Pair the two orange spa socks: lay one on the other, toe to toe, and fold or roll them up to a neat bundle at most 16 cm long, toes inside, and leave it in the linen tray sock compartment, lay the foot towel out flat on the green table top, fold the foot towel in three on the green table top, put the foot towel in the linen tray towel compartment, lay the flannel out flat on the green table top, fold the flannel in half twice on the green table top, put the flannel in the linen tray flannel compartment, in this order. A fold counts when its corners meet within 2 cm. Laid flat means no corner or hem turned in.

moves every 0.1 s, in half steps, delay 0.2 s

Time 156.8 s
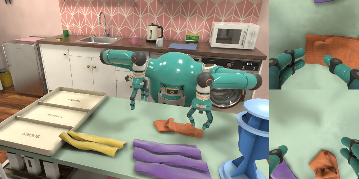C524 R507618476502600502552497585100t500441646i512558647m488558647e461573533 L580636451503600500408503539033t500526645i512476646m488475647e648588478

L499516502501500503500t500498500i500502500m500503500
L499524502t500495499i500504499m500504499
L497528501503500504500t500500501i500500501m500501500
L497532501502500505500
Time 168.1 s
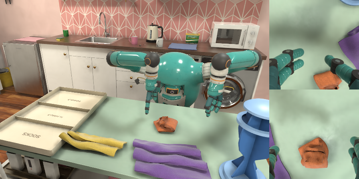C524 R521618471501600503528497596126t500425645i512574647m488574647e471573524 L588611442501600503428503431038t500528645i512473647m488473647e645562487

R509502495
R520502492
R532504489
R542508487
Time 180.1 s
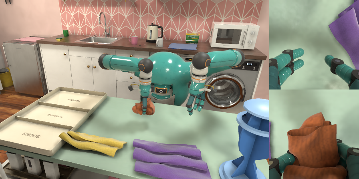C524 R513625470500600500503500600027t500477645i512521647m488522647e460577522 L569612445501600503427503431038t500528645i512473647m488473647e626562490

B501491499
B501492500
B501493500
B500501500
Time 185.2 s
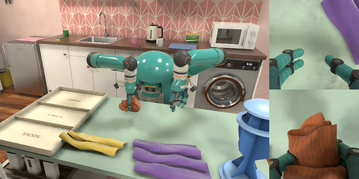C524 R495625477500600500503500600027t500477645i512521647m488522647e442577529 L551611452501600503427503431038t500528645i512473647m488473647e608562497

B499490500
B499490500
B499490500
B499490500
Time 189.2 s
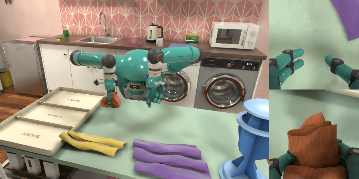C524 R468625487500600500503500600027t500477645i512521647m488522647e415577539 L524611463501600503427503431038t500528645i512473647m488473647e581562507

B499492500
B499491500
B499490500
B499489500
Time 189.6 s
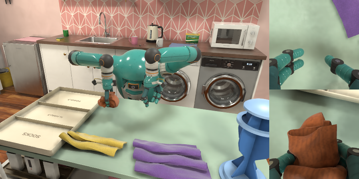C524 R465625489500600500503500600027t500477645i512521647m488522647e411577540 L521611464501600503427503431038t500528645i512473647m488473647e578562509

B499490500
B500490500
B500491500
B499492500
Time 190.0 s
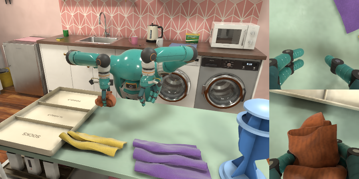C524 R460625490500600500503500600027t500477645i512521647m488522647e407577542 L517611466501600503427503431038t500528645i512473647m488473647e574562510

B499493500
B499494500
B500495500
B500496500
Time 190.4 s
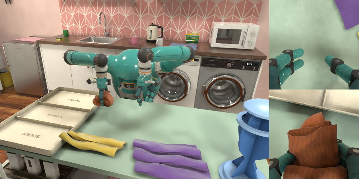C524 R457625492500600500503500600027t500477645i512521647m488522647e404577543 L513611467501600503427503431038t500528645i512473647m488473647e570562511

hold
hold
hold
hold
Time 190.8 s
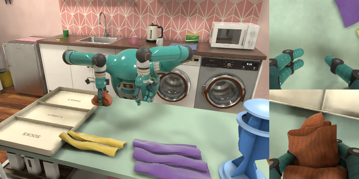C524 R455626492500600500503500600027t500477645i512521647m488522647e402577544 L511611467501600503427503431038t500528645i512473647m488473647e569562512

hold
R493498501499496502500
R487496500499494502500
R479492498499490502500
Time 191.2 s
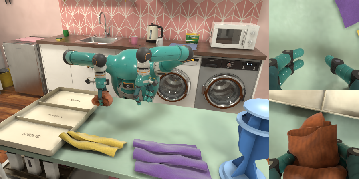C524 R456625492500600500503500600027t500477645i512521647m488522647e402577544 L512611467501600503427503431038t500528645i512473647m488473647e569562512

R473492496496488503500
R470492494496486505500
R463492493496484507500
R457490492496480507500
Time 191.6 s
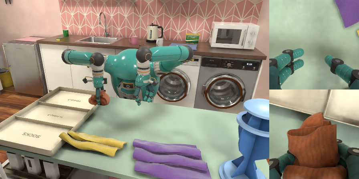C524 R451624492498600499496501600027t500477645i512521647m488522647e400576545 L512611467501600503427503431038t500528645i512473647m488473647e569562512

R452488490495476506500
R446486487494474508500
R443486485493472510500
R440488482493472510500
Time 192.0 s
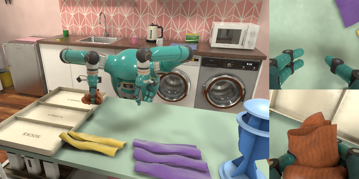C524 R442622490494600495481504598027t500477645i512521647m488522647e396576548 L512611467501600503427503431038t500528645i512473647m488473647e569562512

R438490481493470510500
R438494481493470510500
R441496480493470510500
R443498476493470510500
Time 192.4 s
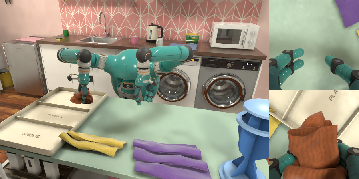C524 R429619486489599488460507592027t500477645i512521647m488522647e391576551 L512611467501600503427503431038t500528645i512473647m488473647e569562512

R443500475493470510500
R441500471493470510500
R440500468493470510500
R440500468493470510500
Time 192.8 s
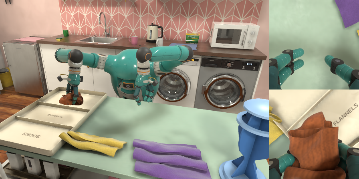C524 R416619480486597480440508580027t500477645i512521647m488522647e386577554 L512611467501600503427503431038t500528645i512473647m488473647e569562512

R441502467493468510500
R442502463493468510500
R442502460493470510500
R443502461493470510500
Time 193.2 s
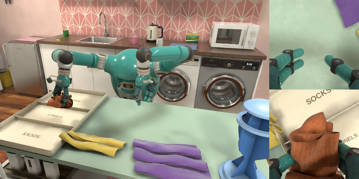C524 R404619473485595472423507564027t500477645i512521647m488522647e383579556 L512611467501600503427503431038t500528645i512473647m488473647e569562512

R446504460493470510500
R450504460493470510500t500492501i500509500m500508500
R456502458493470510500t500485501i500515500m500514500
R456508454495478506500t500487500
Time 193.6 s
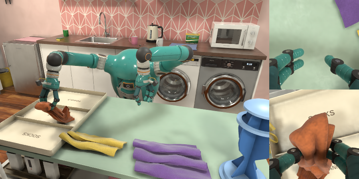C524 R391620464486592464410503544027t500477645i512521647m488522647e382582556 L512611467501600503427503431038t500528645i512473647m488473647e569562512

R455518451496488503500t500493500
R460530454
R468538460
R481542475
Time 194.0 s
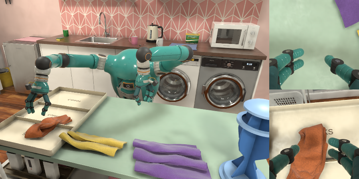C524 R381622454488590459404501529054t500464646i512535647m488535647e387585551 L512611467501600503427503431038t500528645i512473647m488473647e569562512

R490540488
R494538495
R496538498
R498536499
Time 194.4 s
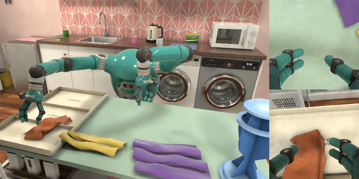C524 R377630448488590458404501529055t500463646i512536647m488536647e392590546 L512611467501600503427503431038t500528645i512473647m488473647e569562512

R498532499
R498526499
R500520500
R500512500
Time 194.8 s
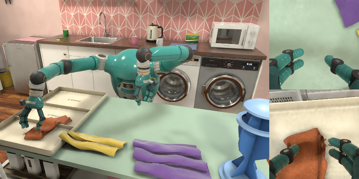C524 R376638448488590458404500529055t500463646i512536647m488536647e390594546 L512611467501600503427503431038t500528645i512473647m488473647e569562512

hold
hold
R500496500
R500492500
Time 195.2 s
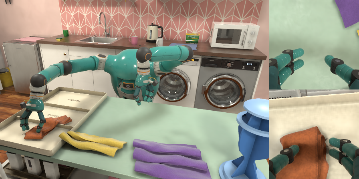C524 R376641448488590458404500529055t500463646i512536647m488536647e390595546 L512611467501600503427503431038t500528645i512473647m488473647e569562512

R501488503
R501484503
R501480503500502500500
R503480504501506498500t500498500i500502500m500502500
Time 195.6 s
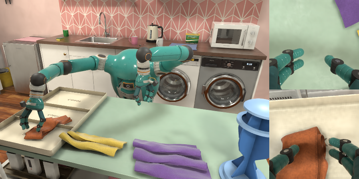C524 R376639448488590458404500529055t500463646i512536647m488536647e390594547 L512611467501600503427503431038t500528645i512473647m488473647e569562512

R501478507502514496500
R503474508503524495500
R505472512504530493500
R505470512504532491500t500499500i500501500m500502500
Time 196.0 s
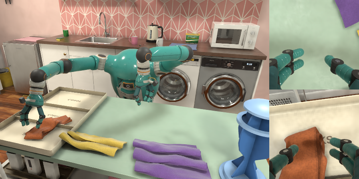C524 R376634449486590460407502536058t500462646i512537647m488537647e390592547 L512611467501600503427503431038t500528645i512473647m488473647e569562512

R505470513505534489500
R506474516507534490500t500498500i500502500m500502500
R509476518506534492500
R512476521504534491500
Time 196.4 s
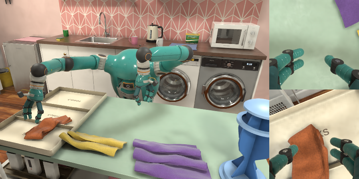C524 R377628452484593467419507558060t500461646i512538647m488538647e394588545 L512611467501600503427503431038t500528645i512473647m488473647e569562512

R513476524504534491500t500499500m500501500
R512478526504534491500t500498500i500502500m500502500
R515478525504534491500
R515480528507534490500m500502500
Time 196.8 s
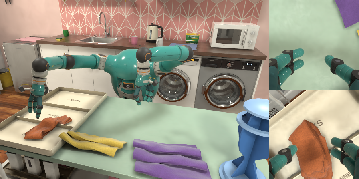C524 R380623457482595475437509577063t500460646i512539647m488539646e396585545 L512611467501600503427503431038t500528645i512473647m488473647e569562512

R515482528507534490500t500499500
R515484528504534491500t500499500i500502500
R515488528504534491500t500499500m500501500
R517492528505534489500t500498500e495486506
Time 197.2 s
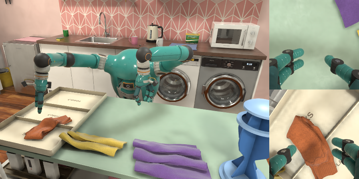C524 R383619463484597483459509591066t500458646i512541647m488541646e397582545 L512611467501600503427503431038t500528645i512473647m488473647e569562512

R518494527505534489500m500501500
R517494528505534489500t500498500i500502500m500502500
R518496527507534490500
R516498526506534492500m500502500
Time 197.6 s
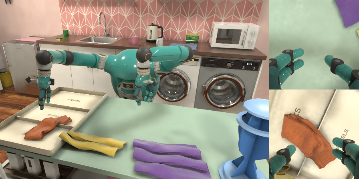C524 R387617469487599490484508598069t500456646i512542647m488542646e395579547 L512611467501600503427503431038t500528645i512473647m488473647e569562512

R519498525504534491500
R520498528505534489500t500499500i500501500m500502500
R519498525504530491500
R516498521504528491500t500499500m500501500
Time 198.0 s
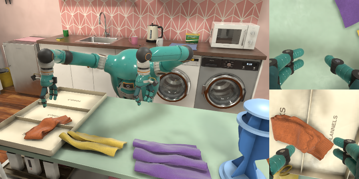C524 R391616475492600496511505599071t500455646i512543647m488544646e392578549 L512611467501600503427503431038t500528645i512473647m488473647e569562512

R513498520504526493500
R513500520504522493500t500499500i500501500
R512500517503518495500
R511498514503514495500
